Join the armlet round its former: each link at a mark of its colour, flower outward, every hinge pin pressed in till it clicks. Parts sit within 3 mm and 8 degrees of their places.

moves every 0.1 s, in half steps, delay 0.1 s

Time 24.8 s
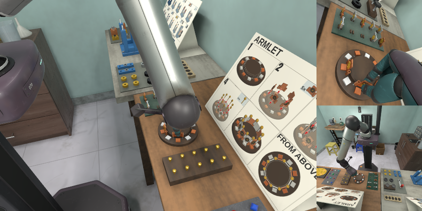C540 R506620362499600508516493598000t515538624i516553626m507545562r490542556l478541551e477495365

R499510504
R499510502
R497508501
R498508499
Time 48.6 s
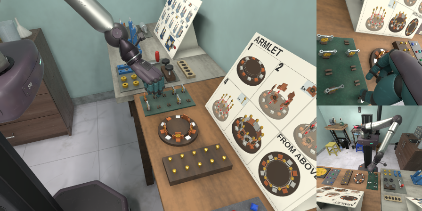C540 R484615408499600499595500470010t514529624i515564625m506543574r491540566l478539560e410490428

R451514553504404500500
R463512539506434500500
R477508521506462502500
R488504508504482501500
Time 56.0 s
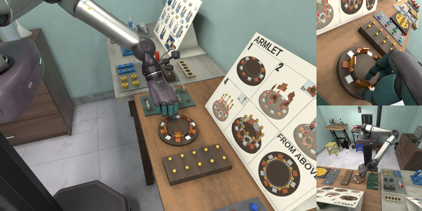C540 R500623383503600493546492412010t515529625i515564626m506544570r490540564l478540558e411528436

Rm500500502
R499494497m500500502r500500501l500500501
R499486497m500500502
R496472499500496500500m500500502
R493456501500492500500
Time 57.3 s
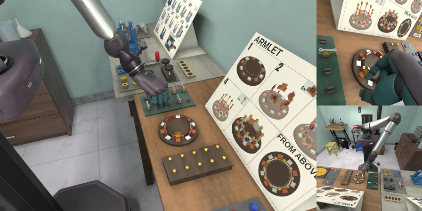C540 R488616392502600496596497471011t515529625i515565626m506544574r490540566l478540559e426487422

R450516555507406505500e583474443
R464516537505436504500e557494465
R477510519503462503500
hold
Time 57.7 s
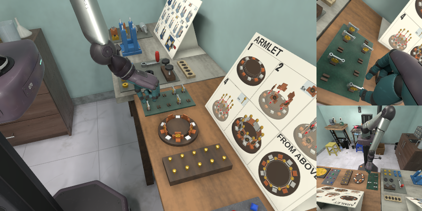C540 R481618401501600499598499520011t515529625i515565626m506544574r490540566l478540559e437484415

hold
hold
hold
R499510497
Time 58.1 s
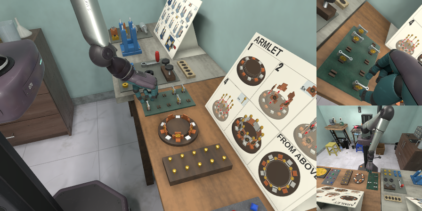C540 R480618401500600499597500525011t515529625i515565626m506544574r490540566l478540559e438484414

R499518497502500501500
R499526497
R499528497
R499524497
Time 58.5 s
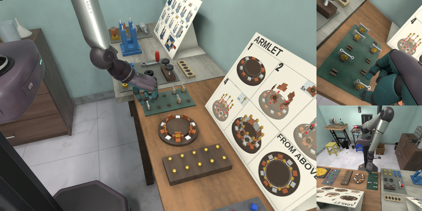C540 R480621401500600500597500525011t515529625i515565626m506544574r490540566l478540559e440487415

R499518497
R501512498
Rt500506500i500494500
hold
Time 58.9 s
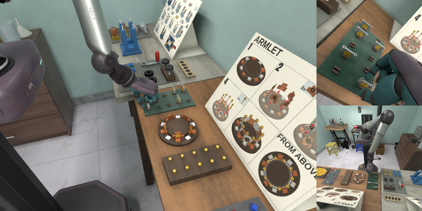C540 R480624401500600500597500525011t515529625i515565626m506544574r490540566l478540559e441490416

Rt500506500i500494500
Rt500506500i501494500
Rt500505500i501494500
Rt500506500i501493500
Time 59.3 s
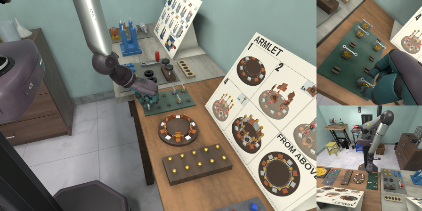C540 R480625401500600500597500525000t515537625i516556626m506544574r490540566l478540559e441490416

hold
R497488497t501506498i501494498m500500499
R499476497t501510496i501491496m500500497r500500497l501500498
R501448496500506500500t502514494i502489495
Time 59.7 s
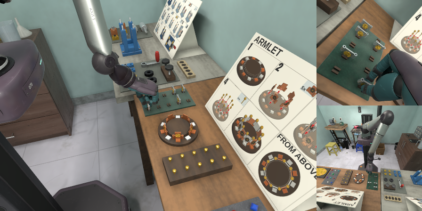C540 R480624401500600500597500525000t515537625i517552626m506544574r490540566l478540559e441489415

R507426492501518498500t502515494i502491496m500500497r500500497l501500497
R519428484501546498500t502514495i501493497m500500497r500500497
R533444477499574497500m500500497r500500497l500500498
R544468470499600497500m500500497r500500497l500500498
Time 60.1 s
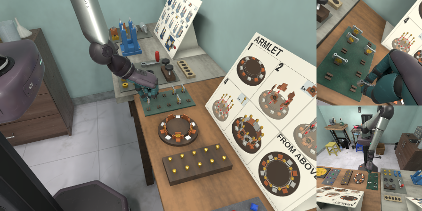C540 R482614400501600500599499511000t514536625i517550625m506544569r490540561l479540556e432479414

R549484470499614497500
R551494475501622496500i501494497m500500497r500501497l500501498e332660624
R554494483502624494500e358690607
R559492481499628493500i501494497m500500497l500501498e423692573
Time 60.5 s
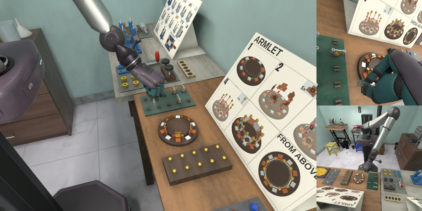C540 R490612394500600499587499450000t514536625i517551625m506544566r490541558l479540553e410497431

R562492473494634493500i501494497r499501498l500501498
R563496467493634495500
R561498466493630497500t503515495i501494497m500501499r500501499l500501499
R549510468494612500500
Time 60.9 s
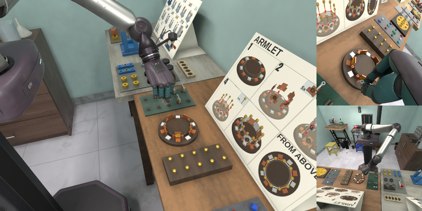C540 R500611390502600497531497405000t514536625i517551625m506544564r490542556l478542551e415521436

R536528474494584500500
R521540480496554500500
R511540489
R504530495
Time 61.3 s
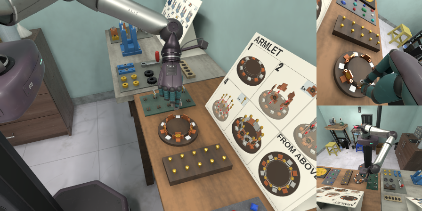C540 R506615387500600494486494401000t514537625i517551625m506545563r490542556l478542551e429529431

hold
hold
hold
hold
